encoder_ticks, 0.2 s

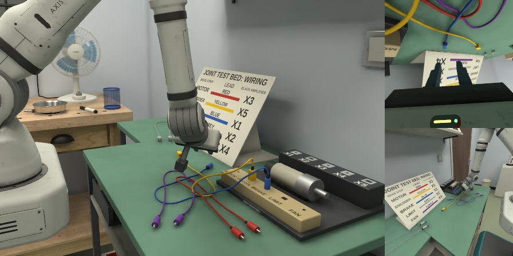R joints 12 38 133 113 52 16, 541 66 81, 53 63 -56, -72 69 9, 31. Torso joints 543. Base. Camera 124 -710 372, 43 87 -26, 90 -44 1
2180,2478,3565,3330,2638,2234,31,543,0,0,2048

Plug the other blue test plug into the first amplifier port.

2137,2496,3607,3522,2638,2094,31,543,0,0,2048
